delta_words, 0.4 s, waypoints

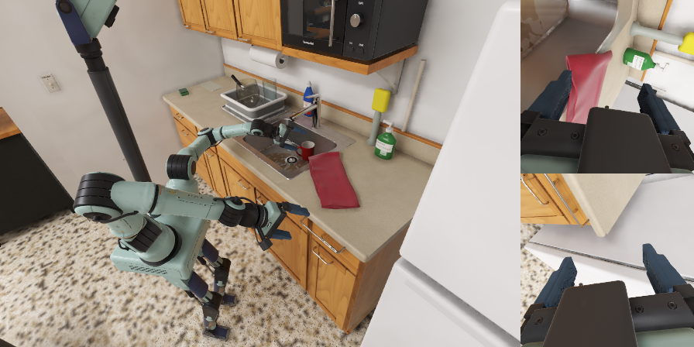R 49 636 526, 79 57 22, 55 -82 16, 94. L 130 718 1132, 89 45 5, 45 -89 3, 94. Camera 1706, -6 63 78, 100 10 0

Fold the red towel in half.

R right 0 tipaway 0 L right 76 down 113 away 20 cw 6
